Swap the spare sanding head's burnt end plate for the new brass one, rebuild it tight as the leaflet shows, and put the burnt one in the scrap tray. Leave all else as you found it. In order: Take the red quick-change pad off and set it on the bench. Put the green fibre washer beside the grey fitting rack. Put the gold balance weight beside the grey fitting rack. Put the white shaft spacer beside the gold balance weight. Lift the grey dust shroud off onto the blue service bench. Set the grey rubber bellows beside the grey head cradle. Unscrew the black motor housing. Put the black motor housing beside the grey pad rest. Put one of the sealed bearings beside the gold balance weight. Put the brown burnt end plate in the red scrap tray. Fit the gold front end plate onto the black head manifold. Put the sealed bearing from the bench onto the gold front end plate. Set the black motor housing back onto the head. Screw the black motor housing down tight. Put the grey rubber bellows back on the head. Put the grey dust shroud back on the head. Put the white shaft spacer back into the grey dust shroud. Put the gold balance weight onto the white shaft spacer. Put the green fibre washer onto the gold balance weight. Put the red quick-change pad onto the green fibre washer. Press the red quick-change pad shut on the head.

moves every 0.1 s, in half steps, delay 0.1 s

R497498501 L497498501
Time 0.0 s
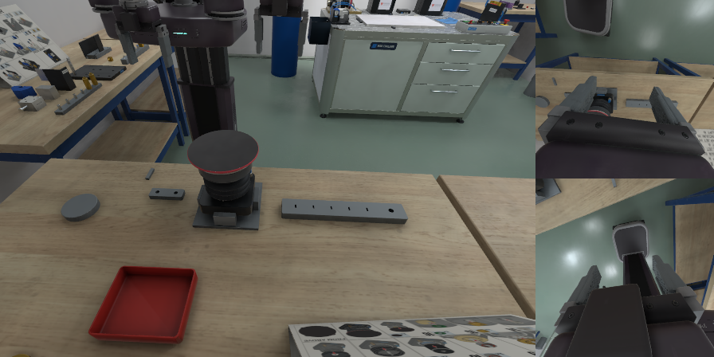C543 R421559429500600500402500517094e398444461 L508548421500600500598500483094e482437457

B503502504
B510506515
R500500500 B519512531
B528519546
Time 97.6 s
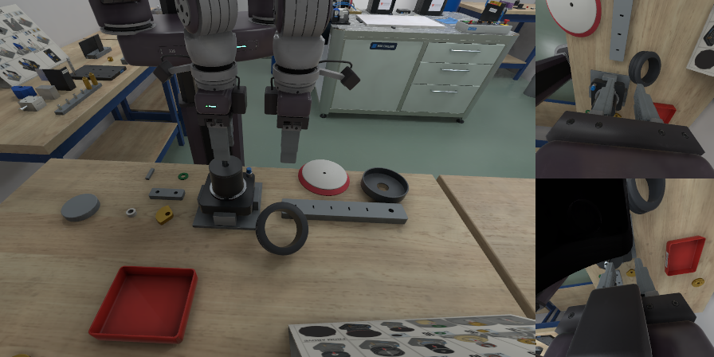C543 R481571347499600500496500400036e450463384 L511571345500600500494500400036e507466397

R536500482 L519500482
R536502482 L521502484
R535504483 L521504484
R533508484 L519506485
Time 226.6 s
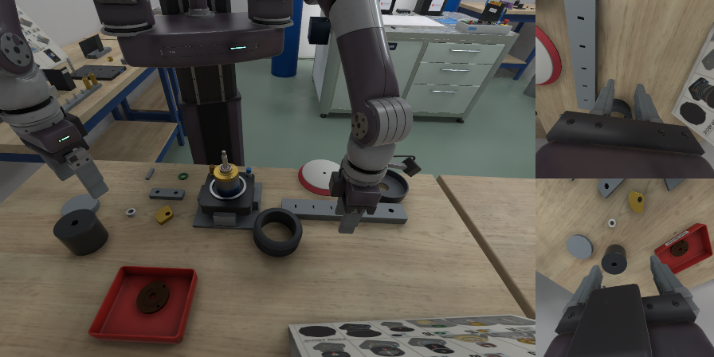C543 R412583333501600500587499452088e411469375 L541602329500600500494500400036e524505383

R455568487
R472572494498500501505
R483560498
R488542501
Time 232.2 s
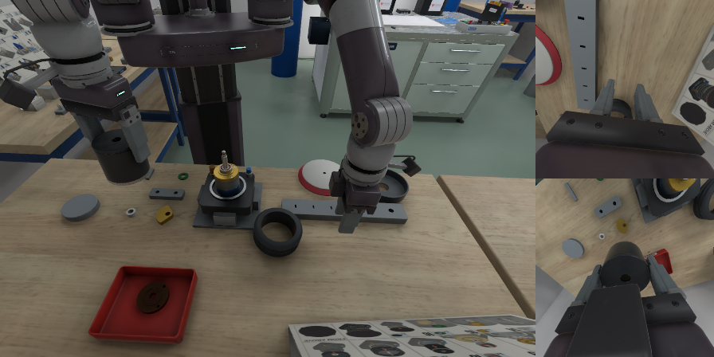C543 R437567341499600500596501471078e425458386 L541602329500600500494500400036e524505383

R574476526502486499500
R571478526500484497500
R566482530499478498500
R565488531500470500500
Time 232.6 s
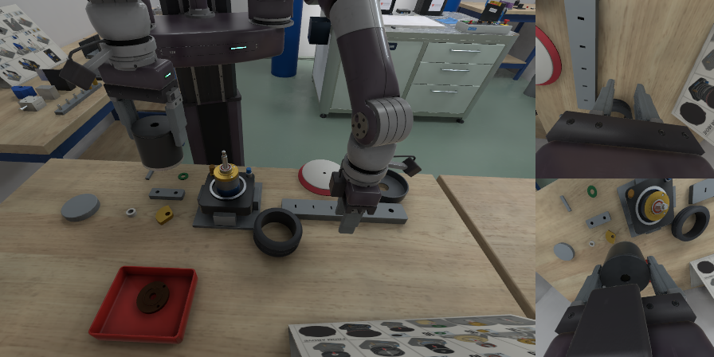C543 R453563346499600500598501482078e432456391 L541603329500600500494500400036e524505383

R565494535502464499500
R565500535500464497500
R564504534499464498500
R559510530500466500500
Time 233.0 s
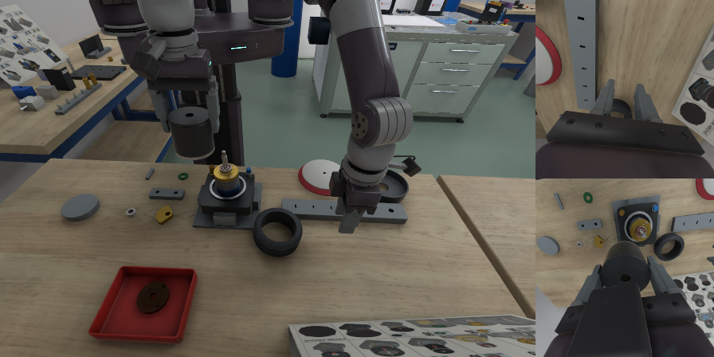C543 R467562353499600499600501506078e438456394 L541603329500600500494500400036e524505383

R545528526502474499500
R529548521500484497500
R514558512499492498500
R504556505
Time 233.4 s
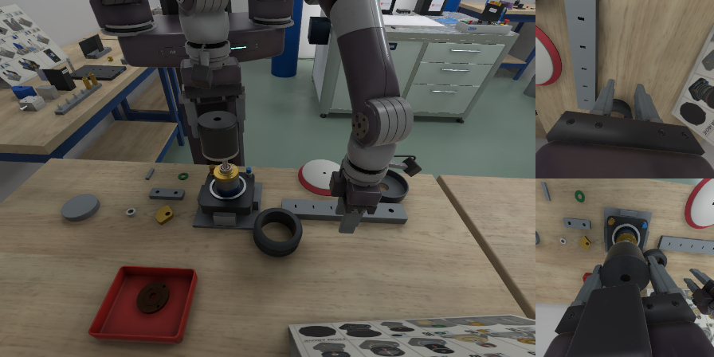C543 R476569358499600500597501524078e445460394 L541603329500600500494500400036e524505383

R500546503
R498534501
R498516501
hold
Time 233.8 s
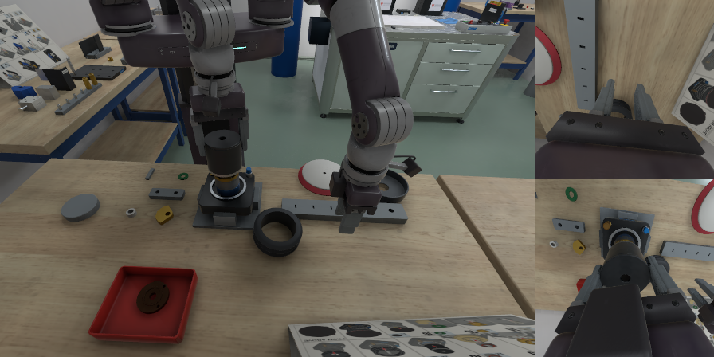C543 R477579358499600499597501526078e449467391 L541603329500600500494500400036e524505383

hold
hold
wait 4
R497496502
hold
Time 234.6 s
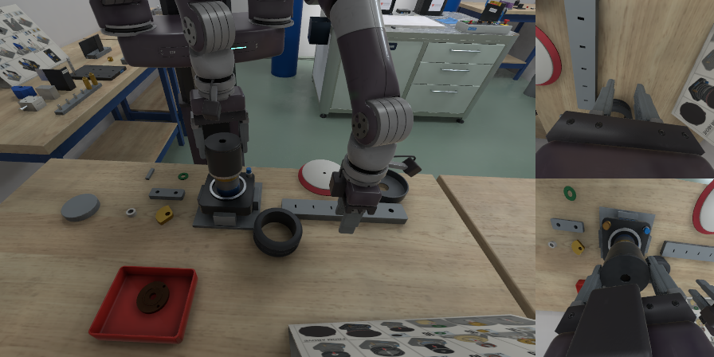C543 R477580358499600499597501526078e449467390 L541603329500600500494500400036e524505383

hold
hold
R500498503502500499500
R501500504506500498500
R499500506507500499500
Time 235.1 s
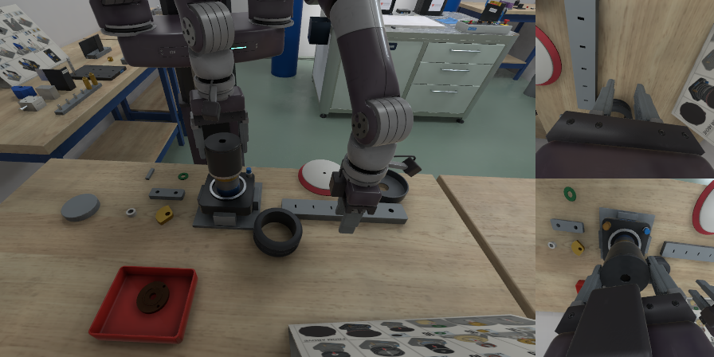C543 R477581359500600500597500526078e449467390 L541603329500600500494500400036e524505383

R498498504507500499500
R498498504506500498500
R498500504504500499500
hold
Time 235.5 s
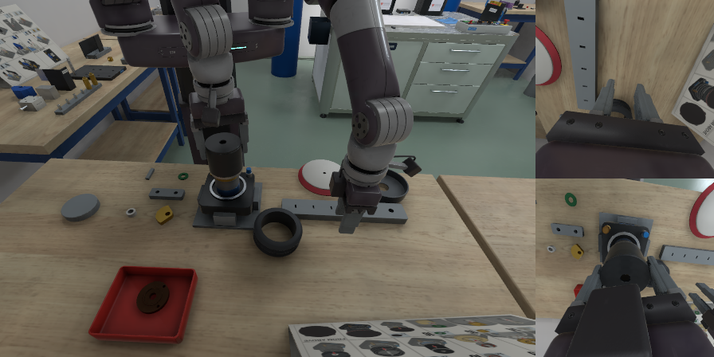C543 R477581359500600505597498526078e449468388 L541603329500600500494500400036e524505383

hold
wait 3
R498498501
R498504501
R498508501
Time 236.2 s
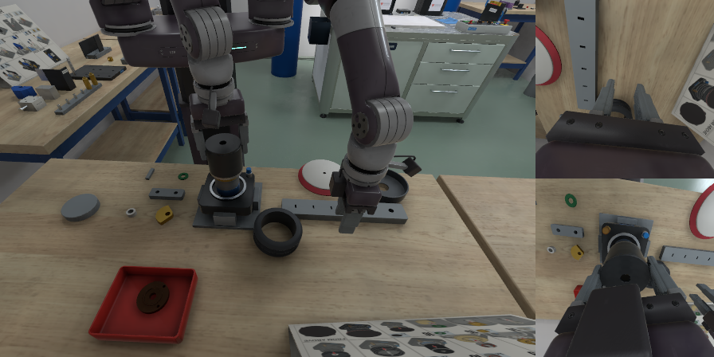C543 R477582359500600506597498526078e449469388 L541603329500600500494500400036e524505383

R497508502
R498508504
R497496502
hold
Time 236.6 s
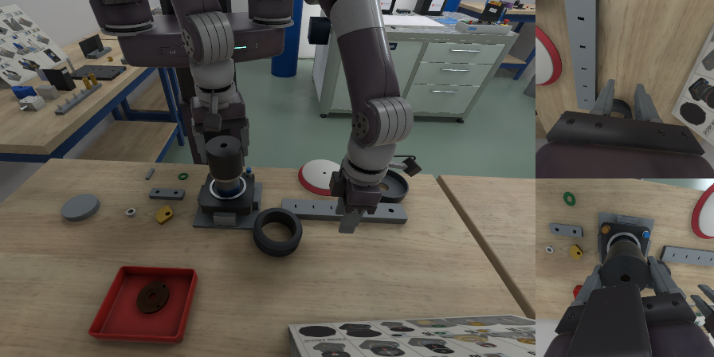C543 R477583359500600505597499526078e450470388 L541602329500600500494500400036e524505383

hold
R500496503
hold
hold
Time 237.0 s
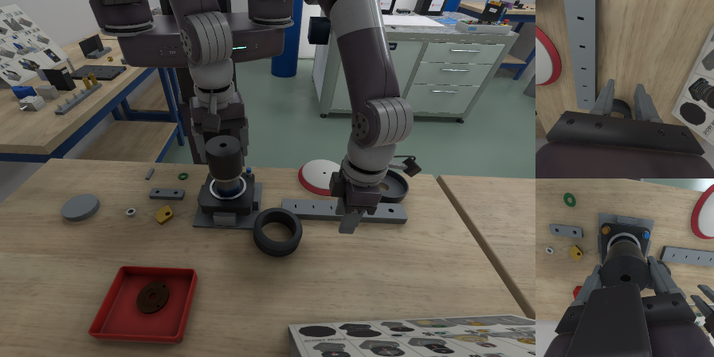C543 R477583359500600506597498526078e449470388 L541603329500600500494500400036e524505383

R497496502
hold
hold
R497496502
hold
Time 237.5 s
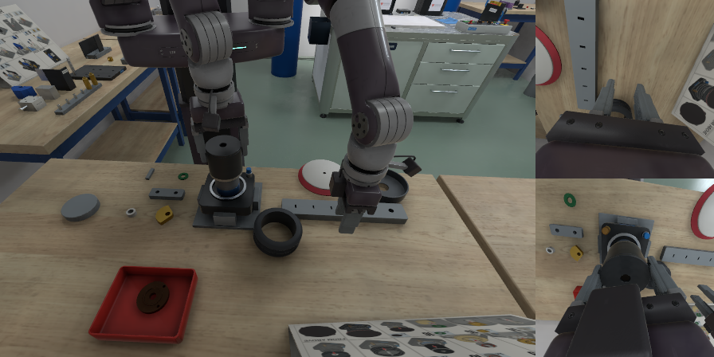C543 R477583359500600506597498526078e449470388 L541603329500600500494500400036e524505383

R497498502
R497500502
hold
R498500501
R497500500
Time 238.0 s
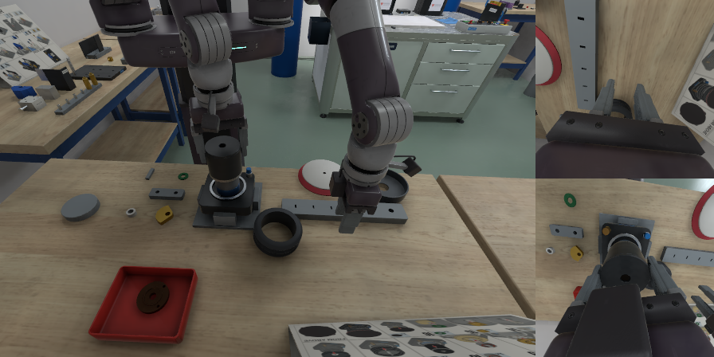C543 R477584359500600506597498526078e449470387 L541603329500600500494500400036e524505383

R497500500
R498500501
R498502501500500500500
R498502501
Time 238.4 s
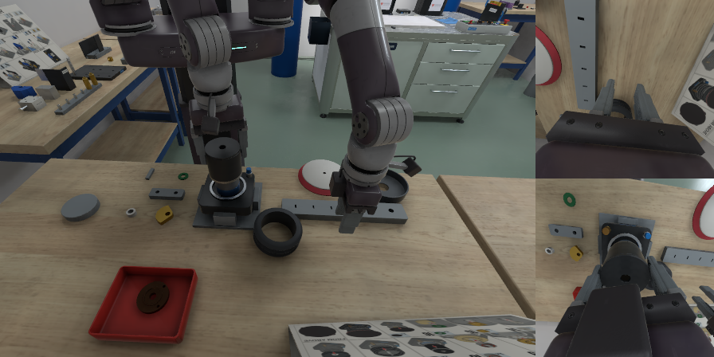C543 R476584359500600506597498526078e449471387 L541603329500600500494500400036e524505383

hold
hold
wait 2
R500498503
R500502503
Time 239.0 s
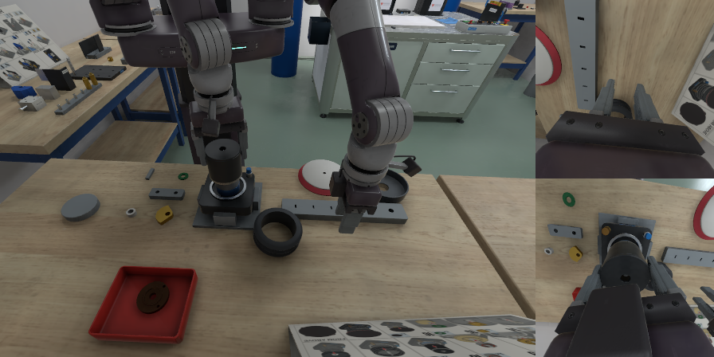C543 R476585359500600506597498526078e450471387 L541603329500600500494500400036e524505383

R498504501
R498506501
R498506501
R498504501
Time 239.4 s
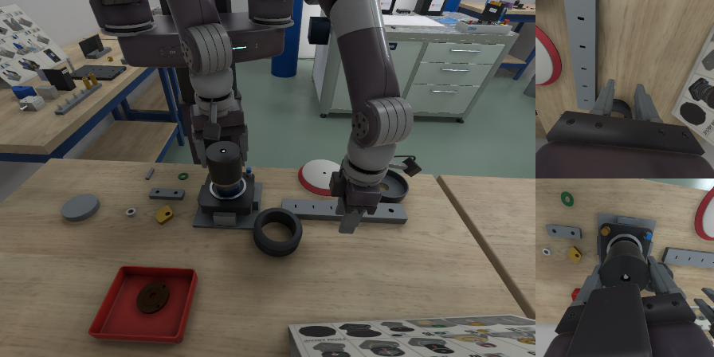C543 R477587359500600506597498526078e450472386 L541603329500600500494500400036e524505383

R497504502
R500504503
R500506503
R500506503
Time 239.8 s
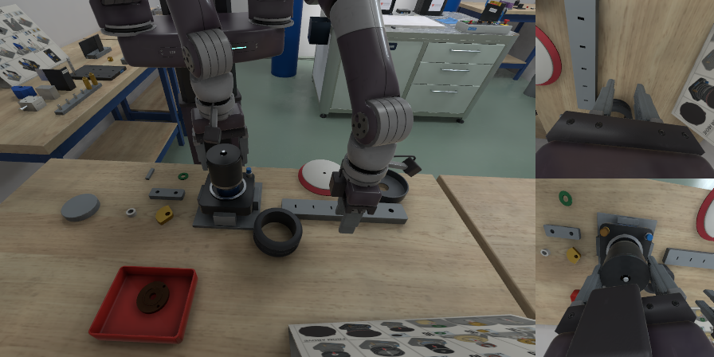C543 R477589359500600506597498526078e451474386 L541603329500600500494500400036e524505383

R497504502
R498504501
R498504501
R500504500
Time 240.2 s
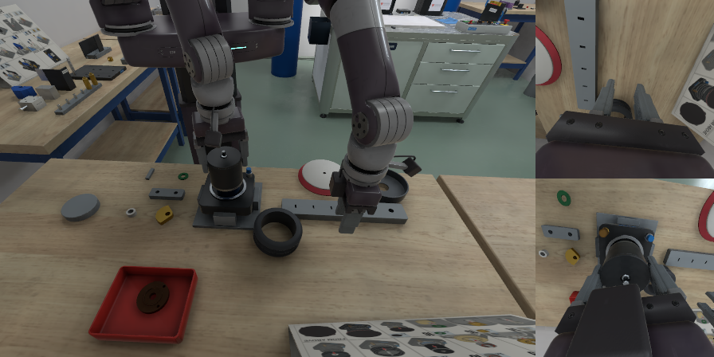C543 R477591359500600506597498526078e451475385 L541603329500600500494500400036e524505383

R498506501
R497506502
R498504504
R498502504
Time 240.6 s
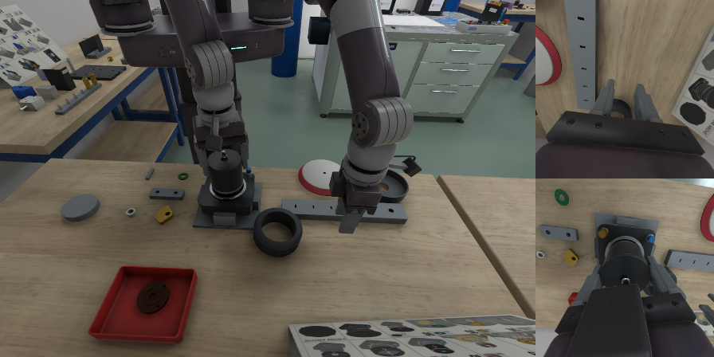C543 R477593359500600506597498526078e452477384 L541603329500600500494500400036e524505383

R498502504
R498504501
R498504501
R498502501
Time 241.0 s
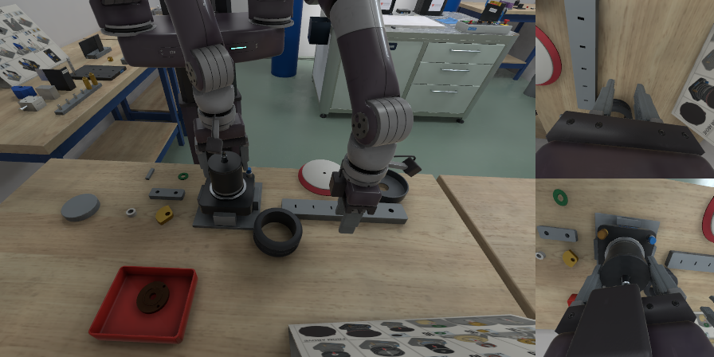C543 R477594359500600506597498526078e452478384 L541603329500600500494500400036e524505383

R498502501
R498504501
R498502501
R498500501
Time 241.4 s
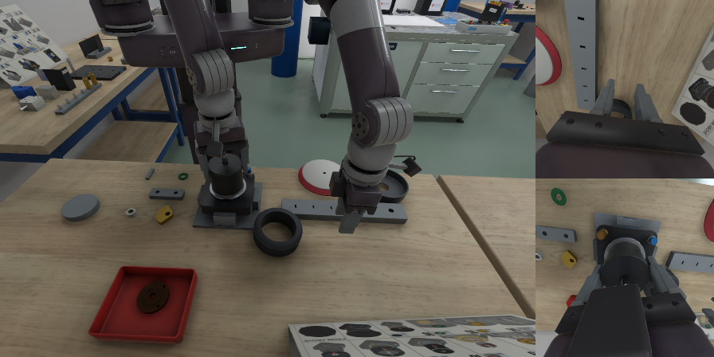C543 R477596359500600506597498526078e452479384 L541603329500600500494500400036e524505383

R498502501
R498504501
R498496501500500500500
hold
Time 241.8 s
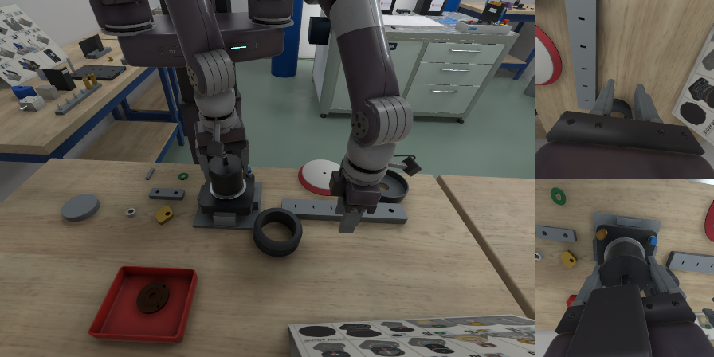C543 R477596359500600506597498526078e453479384 L541602329500600500494500400036e524505383

hold
hold
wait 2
R498498501500500500514
R498498501500500500507
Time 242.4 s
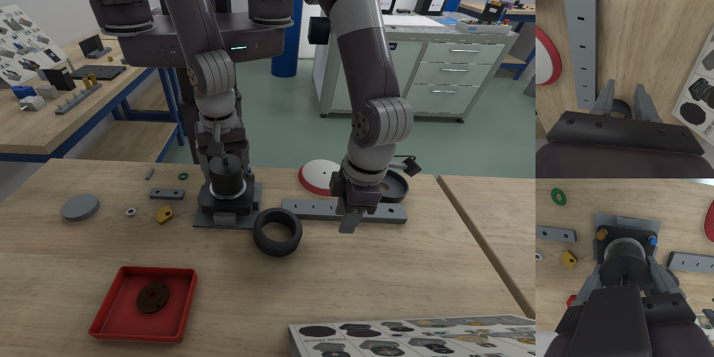C543 R477596359500600506597498526078e453479384 L541603329500600500494500400036e524505383

hold
R498500501497498500500
R500498500493494498500
R500498500492492499500
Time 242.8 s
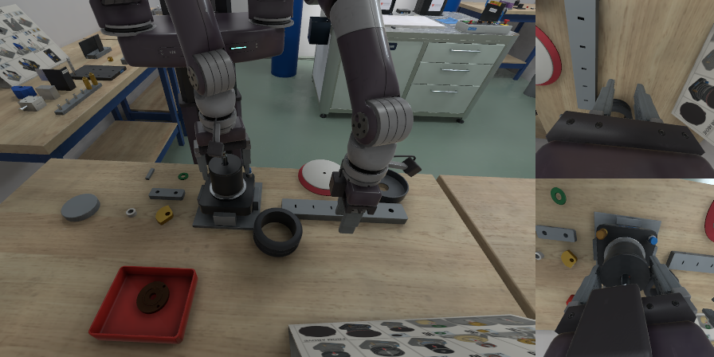C543 R477596359500600506597499526085e453479384 L541603329500600500494500400036e524505383

R500498500490492500500
R500498503
hold
R498498501
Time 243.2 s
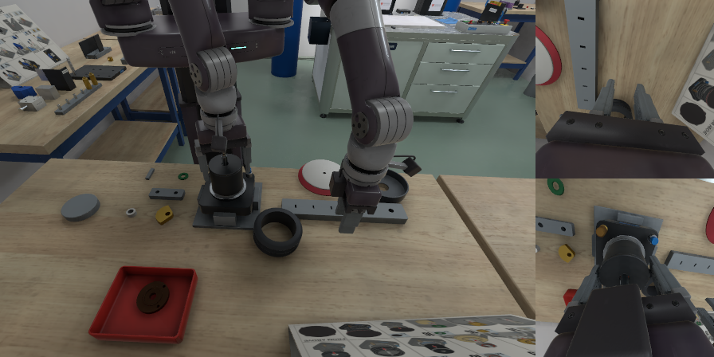C543 R477596359500600500595500531085e453478385 L541602329500600500494500400036e524505383

R498498501500500500460
R498498501500500500460
R498498501500500500460
R501498502500500500490
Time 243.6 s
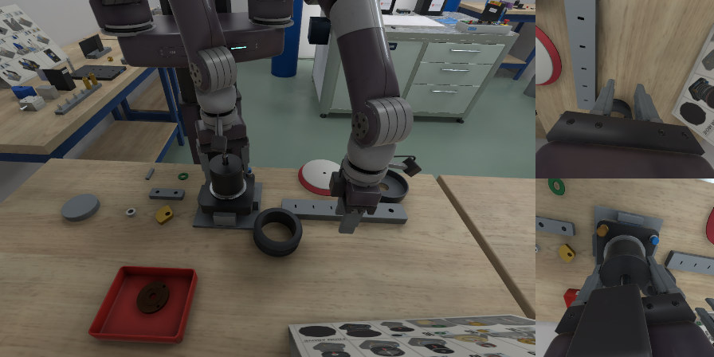C543 R477596359500600500595500531077e453478385 L541603329500600500494500400036e524505383

R501498502498500501490
R501498502498500501490
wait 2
R501500502
R501502502
hold
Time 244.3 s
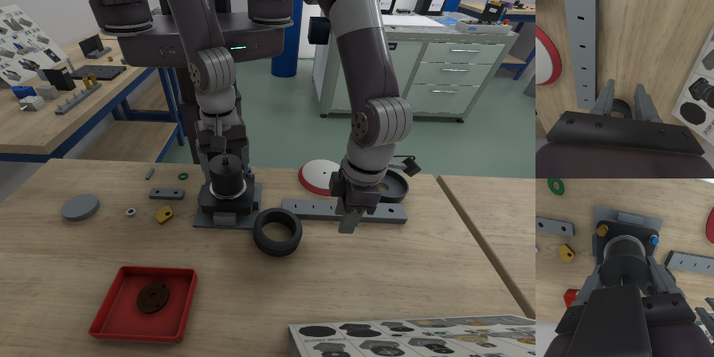C543 R477596359501600500595499531077e453478385 L541602329500600500494500400036e524505383

hold
hold
R500502503498522501500
R500502503498546501500
R500502503498556501500
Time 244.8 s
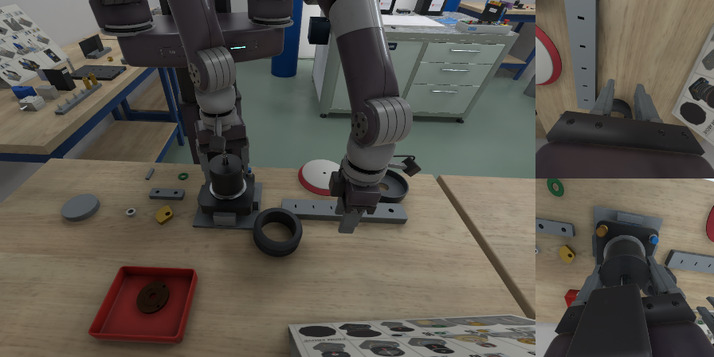C543 R477596359501600500597499525077e453478385 L541602329500600500494500400036e524505383

R500502503498558501500
R500502503500558500500
R500502503500558500500
R500502503500556500500
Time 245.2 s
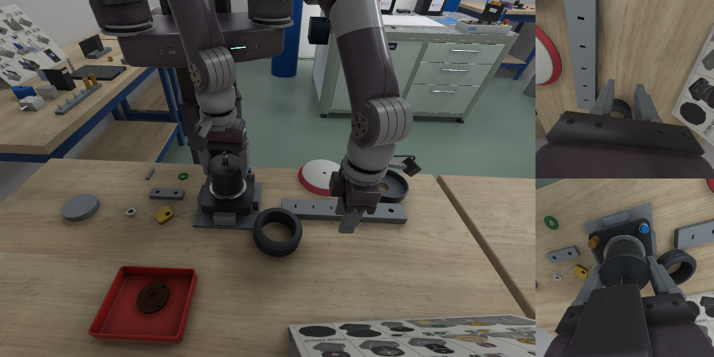C543 R477596359501600500599499484077e453478385 L541602329500600500494500400036e524505383

R498502501500556500500
R498502501500558500500
R498502501500554500500
R498502501500534500500
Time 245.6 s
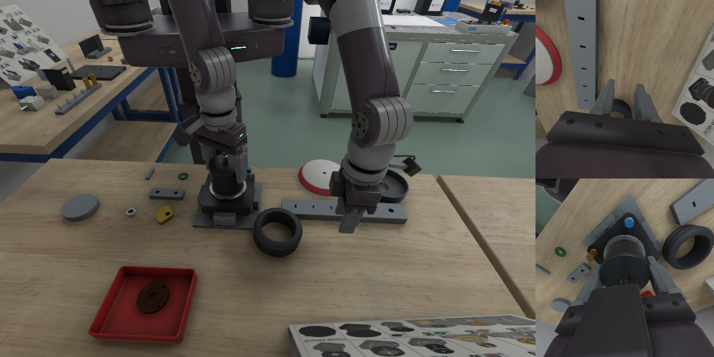C543 R477596359500600499584499445077e453478385 L541602329500600500494500400036e524505383

hold
hold
hold
hold
R498502501500540500500
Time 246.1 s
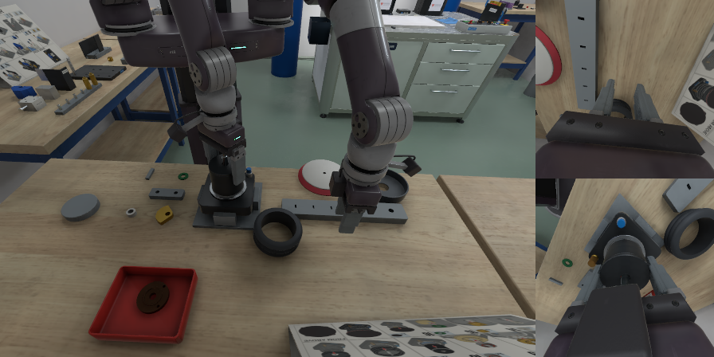C543 R477596359500600499575499433077e453478385 L541602329500600500494500400036e524505383

R498502501501578502500
R498502501501594502500
R498502501500596500500
R498502501500594500500
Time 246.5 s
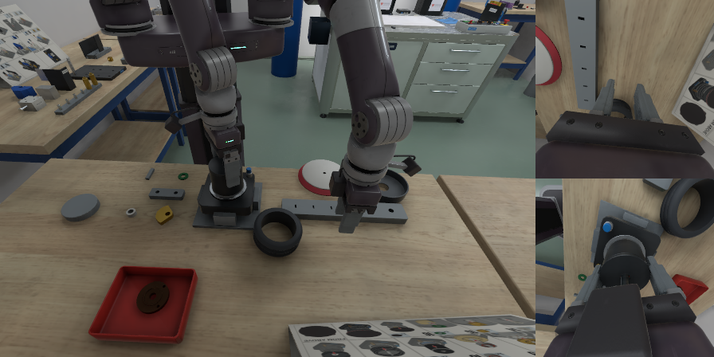C543 R477596359500600499538499408077e453478385 L541602329500600500494500400036e524505383

R498502501500594500500
R500502503500596500500
R500502503500596500500
R500502503502594499500
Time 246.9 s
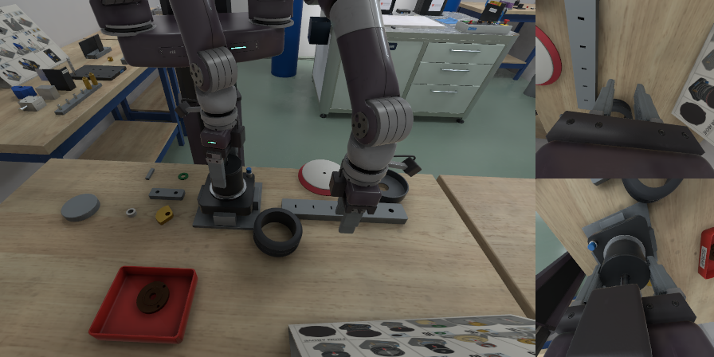C543 R477596359499600500469499405077e453478385 L541602329500600500494500400036e524505383

R500502503500594500500
R500502503500594500500
R500502503502588499500
R500502503500558500500
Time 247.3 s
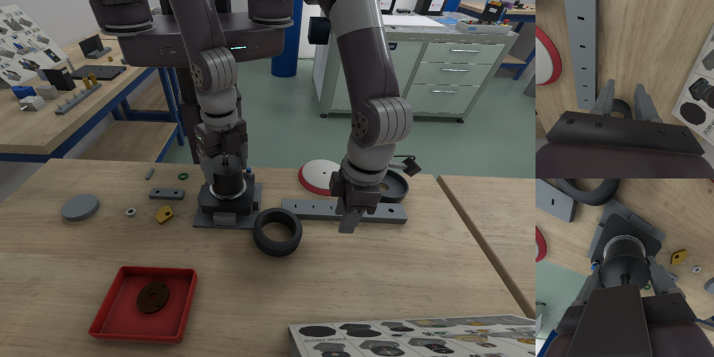C543 R477596359499600500416499446077e454478385 L541602329500600500494500400036e524505383

hold
hold
hold
hold
R500502503500540500500
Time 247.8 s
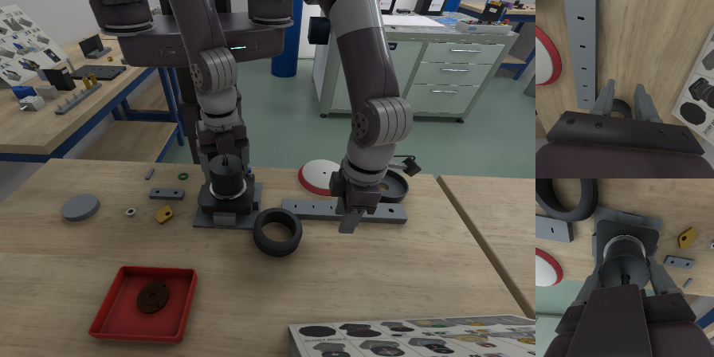C543 R477596359499600500405499469077e454478385 L541602329500600500494500400036e524505383

R500502503500582500500
R500502503500598500500
R500502503500598500500
R500502503500598500500
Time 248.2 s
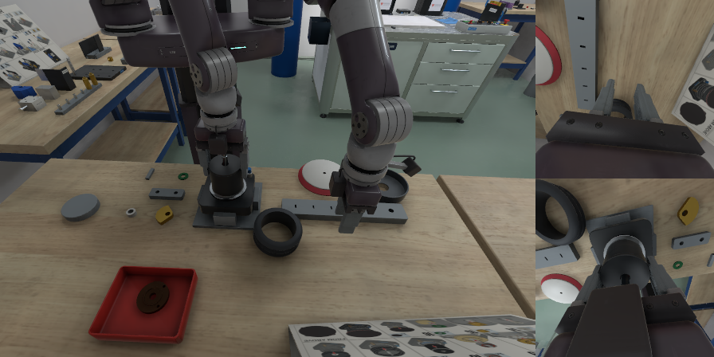C543 R477596359499600500401499515077e453478385 L541602329500600500494500400036e524505383

R500502503499600498500
R500502503499600498500
R500502503500598500500
R500502503500600500500
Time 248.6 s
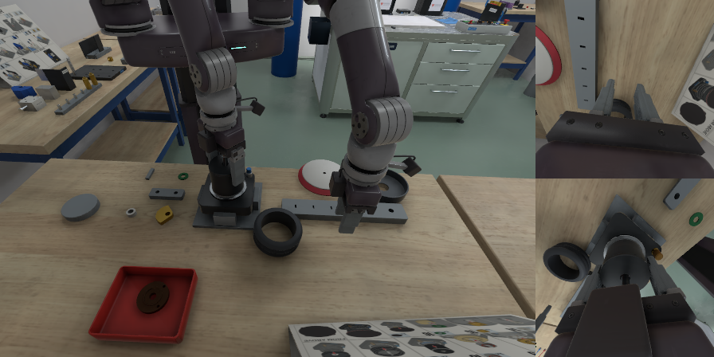C543 R477596359500600501436499577077e453478385 L541602329500600500494500400036e524505383

R500502503499600498500
R500502503500600500500
R500502503500592500500
R498502501500558500500
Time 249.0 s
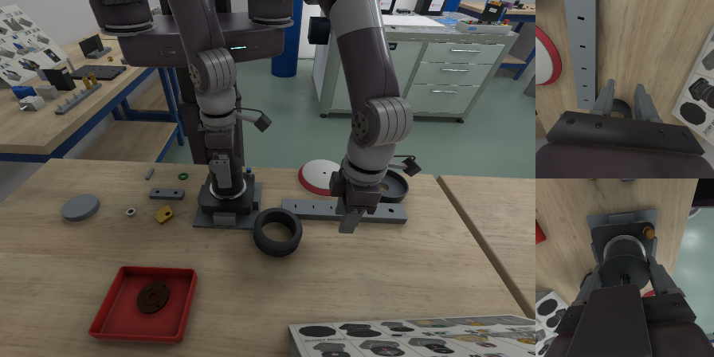C543 R477596359500600501504499600077e453478385 L541602329500600500494500400036e524505383

hold
hold
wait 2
R498500501
R498498501500500500514
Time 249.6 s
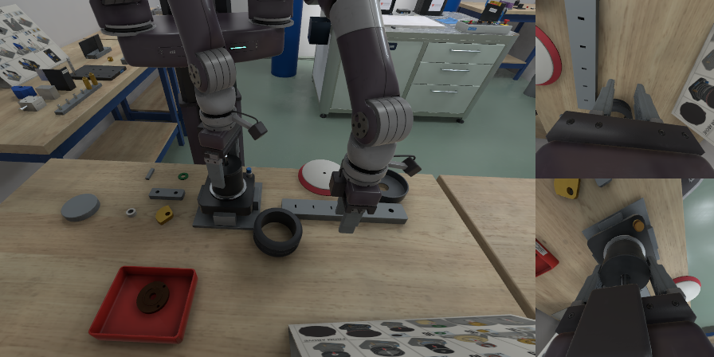C543 R477596359500600500529499596077e453478384 L541602329500600500494500400036e524505383

R498498501500500500508
hold
hold
R500498503
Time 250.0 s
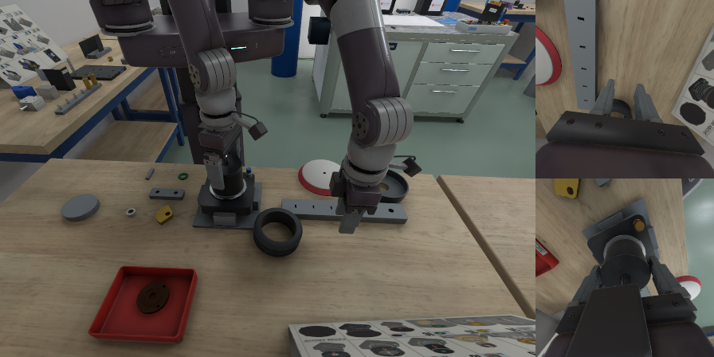C543 R477596358500600501529499596085e453478384 L541603329500600500494500400036e524505383

hold
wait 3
R498498501499456498500
R498498501499410498500
R498498501500390500500
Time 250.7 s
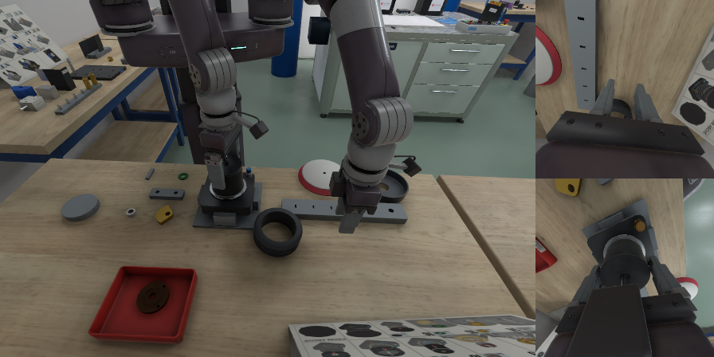C543 R477596359501600500517500598085e453478385 L541603329500600500494500400036e524505383

R498500501500390500500
R498500501500388500500
R497498502500390500500
R498498504500390500500
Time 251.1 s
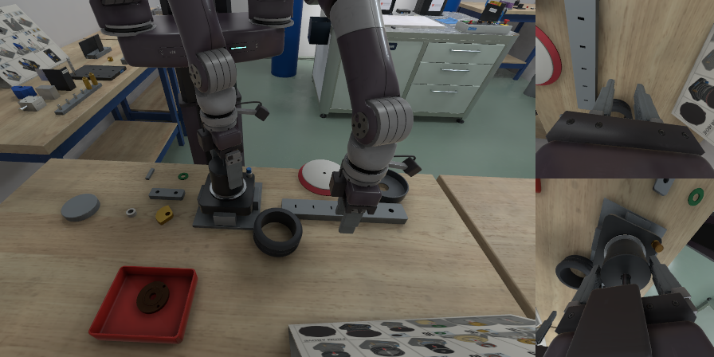C543 R477596358500600501440500580085e454478384 L541602329500600500494500400036e524505383

R500500503500390500500
R500500503500388500500
R498498501500390500500
R498496501500390500500
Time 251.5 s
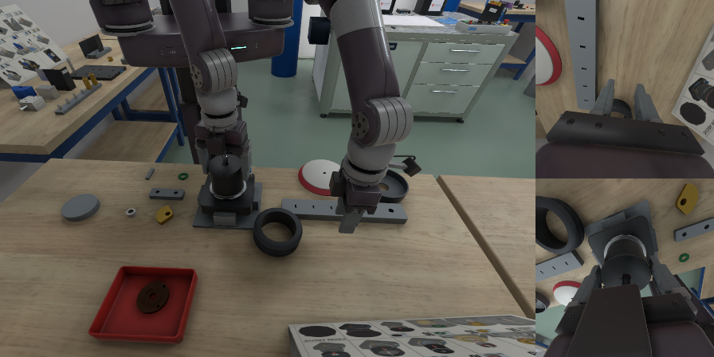C543 R477596359500600501401500510085e454478385 L541602329500600500494500400036e524505383

R498496501500390500500
R497498502500390500500
R496500501500390500500
R496498501500390500500
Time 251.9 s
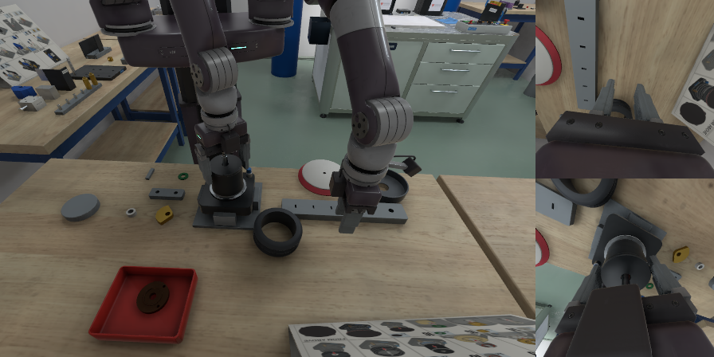C543 R477596359499600500424500435085e454478385 L541602329500600500494500400036e524505383

R498498501500390500500
R500498503500388500500
R500498503500388500500
R498498501500390500500
